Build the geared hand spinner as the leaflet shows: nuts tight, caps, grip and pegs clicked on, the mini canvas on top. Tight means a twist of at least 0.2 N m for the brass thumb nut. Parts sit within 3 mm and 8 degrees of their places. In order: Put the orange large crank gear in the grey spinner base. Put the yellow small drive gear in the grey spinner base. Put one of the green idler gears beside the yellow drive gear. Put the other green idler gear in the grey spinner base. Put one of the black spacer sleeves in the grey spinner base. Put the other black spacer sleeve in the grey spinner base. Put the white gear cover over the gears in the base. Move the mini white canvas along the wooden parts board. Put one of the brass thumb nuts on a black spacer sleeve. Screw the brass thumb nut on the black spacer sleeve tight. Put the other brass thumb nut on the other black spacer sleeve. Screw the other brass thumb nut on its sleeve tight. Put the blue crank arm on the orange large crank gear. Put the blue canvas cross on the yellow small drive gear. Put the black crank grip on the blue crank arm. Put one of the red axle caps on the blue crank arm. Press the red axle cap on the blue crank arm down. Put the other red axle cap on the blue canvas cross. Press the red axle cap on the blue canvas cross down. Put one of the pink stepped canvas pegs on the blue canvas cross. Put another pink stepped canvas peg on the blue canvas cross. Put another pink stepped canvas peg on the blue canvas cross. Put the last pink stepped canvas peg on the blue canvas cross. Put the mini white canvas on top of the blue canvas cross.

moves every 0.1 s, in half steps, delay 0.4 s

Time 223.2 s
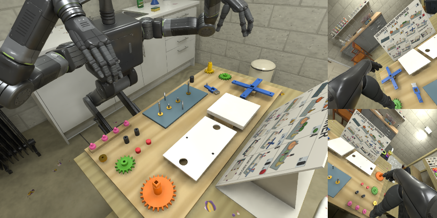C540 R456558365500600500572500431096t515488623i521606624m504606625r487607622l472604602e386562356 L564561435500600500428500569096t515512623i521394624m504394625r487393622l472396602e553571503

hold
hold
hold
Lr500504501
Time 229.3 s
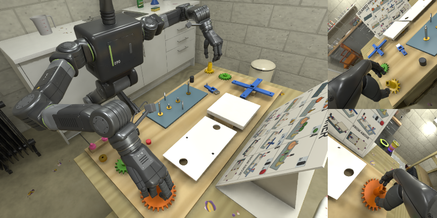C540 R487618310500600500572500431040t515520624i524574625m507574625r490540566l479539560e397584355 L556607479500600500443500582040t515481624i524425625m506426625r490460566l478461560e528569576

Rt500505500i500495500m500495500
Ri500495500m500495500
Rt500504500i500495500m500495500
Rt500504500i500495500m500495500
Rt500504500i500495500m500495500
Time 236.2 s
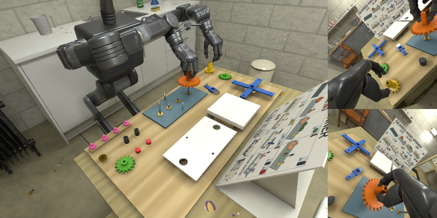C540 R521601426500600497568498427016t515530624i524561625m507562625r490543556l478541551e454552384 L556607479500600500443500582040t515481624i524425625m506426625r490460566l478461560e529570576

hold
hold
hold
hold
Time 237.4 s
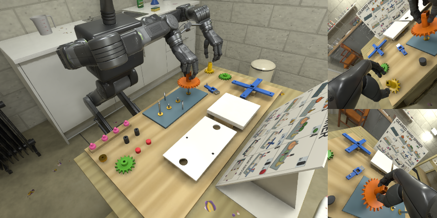C540 R521602426500600497568498427016t516530624i524561625m507562625r490543556l478541551e454552384 L556607479500600500443500582040t515481624i524425625m506426625r490460566l478461560e529570576

R497510500
R497510500
R497510500
R497510500
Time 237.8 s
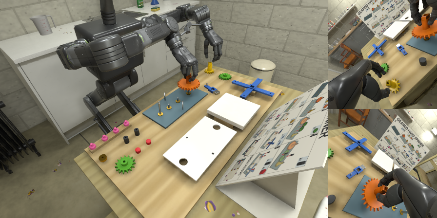C540 R521604426500600497568498427016t516530624i524561625m507562625r490543556l478541551e454553383 L556607479500600500443500582040t515481624i524425625m506426625r490460566l478461560e529570576

R497510500
R496510499
R496510499t501512497i499494498m499493497
R499510499t501510498i499496499m499494498
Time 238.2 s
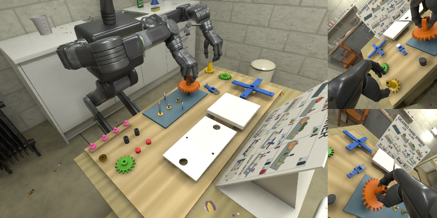C540 R521607426500600497568498427016t516530624i524561625m507561625r490543556l478541551e454554383 L556607479500600500443500582040t515481624i524425625m506426625r490460566l478461560e529570576

R499510499
R497510500
R496510499t500511497
R496510499
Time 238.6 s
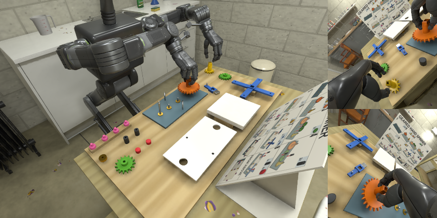C540 R521609426500600497568498427016t516530625i524560625m506561625r490543556l478541551e455556383 L556607479500600500443500582040t515481624i524425625m506426625r490460566l478461560e529570576

R497510500
R497510500
R497512500t500513496i499494498m500494497
R497510497t500510497i499495499m500495498
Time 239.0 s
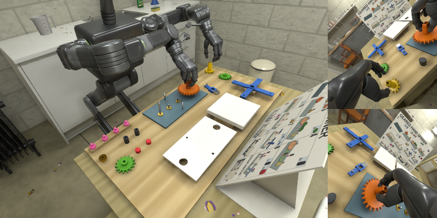C540 R521611426500600497568498427016t516530625i524561626m506561626r490543556l478541551e455557383 L556607479500600500443500582040t515481624i524425625m506426625r490460566l478461560e529570576

R496510499i499495498
R496510499t499510497
R497510500t499511497
R499508499t499513496m500494497
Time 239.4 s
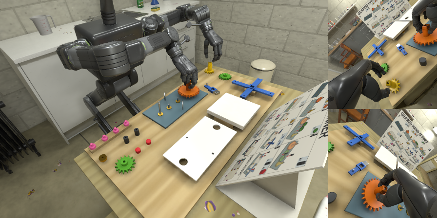C540 R521614426500600497568498427016t516530625i524561626m506561625r490543556l478541551e455558383 L556607479500600500443500582040t515481624i524425625m506426625r490460566l478461560e529570576

Rt500514496i499494498m500493497
Rt500515496
hold
hold
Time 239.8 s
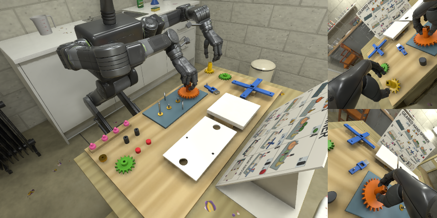C540 R521616426500600497568498427016t516530624i524561625m506561625r490543556l478541551e455559383 L556607479500600500443500582040t515481624i524425625m506426625r490460566l478461560e529570576

R496500499t500510497i499496499m499495498 L497516500
Rt500503500i500499500m500498500 L496534501
Rt500499500i500501500m500501500 L496546501
Rt500499500i500501500m500501500 L497544500
Rt500498500i500502500m500502500 L497538500
Rt500498500i500502500m500503500 L497528500
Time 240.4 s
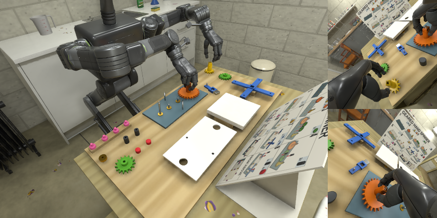C540 R521616426500600497568498427016t516530624i524561625m506561625r490543556l478541551e455559383 L556609479500600500443500582040t515481624i524425625m506426625r490460566l478461560e528569576

Rt499494500i500507500m500507500r500499502l500499501 L497516500
Rt499491500i500511500m500511500r500498504l500499503
Rt499494500r500499503l501498506
Rr500499506
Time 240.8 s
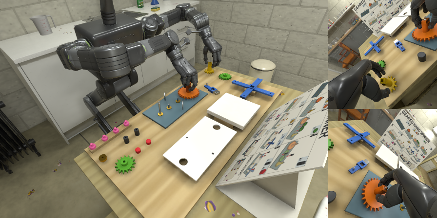C540 R521616426500600497568498427021t516527625i524563625m506563625r490543556l478541551e455559383 L556617479499600500443500582040t515481624i524426625m506426625r490460566l478461560e528569577

hold
Rl500500502 Lt500495500i500504500m500504500
Rr500500502l500500502 Lt500494500i500505500m500505500
Rr500500502 Li500505500m500505500
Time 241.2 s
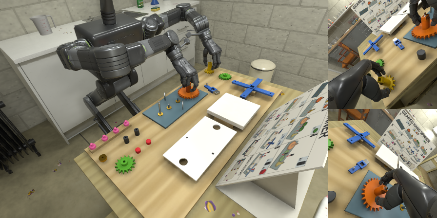C540 R521616426500600497568498427039t515520625i524573625m506574626r490541559l479539555e455559383 L556619479500600500443500582040t515481624i524426625m506426625r490460566l478461560e528569577

Rl500500502 Lt500495500i500505500m500505500
Rr500500502 Lt500496500i500505500m500505500
Lt500496500i500505500m500505500
Lt500496500i500505500m500505500
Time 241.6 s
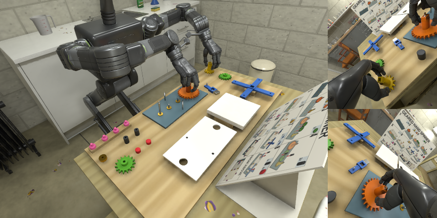C540 R521616426500600497568498427040t515519625i524574625m506575626r490541564l479539558e455559383 L556619479500600500443500582031t515476624i524430625m506430625r490460566l478461560e528569577

Lt500496500i500505500m501505500
Lt500496500i500503500m501505500
Lt500498499m500501499
Lt500492498i499504499m499503499r500500499l500500499
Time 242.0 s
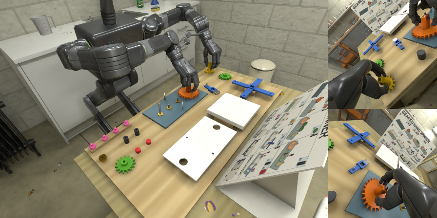C540 R521616426500600497568498427040t515519625i524574625m506575626r490541566l478539560e455559383 L556619479500600500443500582021t515472624i524436625m506436625r490460566l478461560e528569577

Lt501488496i499505498m499504497r500500497l501500497
Lt501489497
Lt501489497i499506498m500505498r500500497l501499497
Li499507498r500500497l501500497
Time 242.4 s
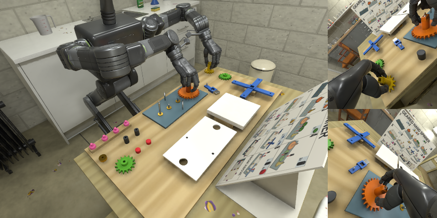C540 R521616426500600497568498427040t515519625i524574625m506575626r490541566l478539560e455559383 L556619479500600500443500582018t515471625i524438626m506439626r490460566l478461560e528569577

Lt501489497r500500497l501500498
Lr500500497l500500498
R497496500 L497494500t501488497i499507498m500506498r500500497l500500498
R497478500 L496476499l500500498
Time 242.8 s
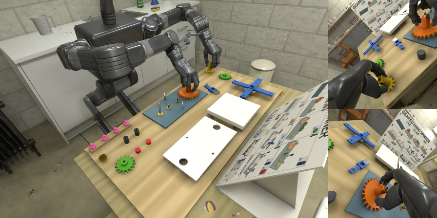C540 R521616426500600497568498427040t515519625i524574625m506575626r490541566l478539560e455559383 L556619479500600500443500582016t515469624i524438625m506439625r490460563l479460556e528569577

R497452500 L493452496500496500500r500499498l500499498
R487428485500498500500 L481428479500492500500t501487496
R473420462 L466416461500488500500r499499498l500499499
R453438434501496499500 L449424438500486500500t502486496i498508498m500506497r499499499l500499499
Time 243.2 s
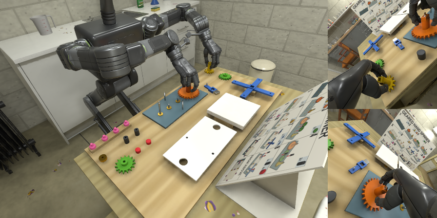C540 R521616426500600497568498427040t515519625i524574625m506575626r490541566l478539560e455559383 L556618479500600500443500582015t515469624i524438625m506439625r490460559l479460554e528569577

R439464411 L436440420501482499500t502486496m500507497
R430488397501496501500 L426460407501480499500r500498499l500499499e592558338
R429498393501496501500 L423472402501478499500
R429502396501494501500 L422480403500478500500e560504323
